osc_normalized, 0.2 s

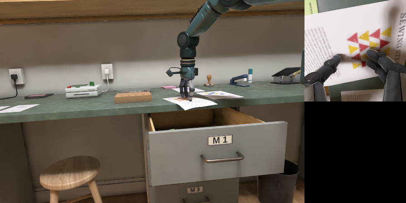R 554 321 204, 10 1 -100, 99 14 10, 41, tips 0 -31 123, 10 25 123, -10 25 123. Camera -228 532 336, 98 -8 -18, -9 -99 -5

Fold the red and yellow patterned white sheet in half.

[0.006, 0.006, -0.009, -0.011, 0.088, 0.015, 0.16, 0.000, 0.010, 0.000, 0.000, 0.000, 0.000, 0.000, 0.000, 0.000]
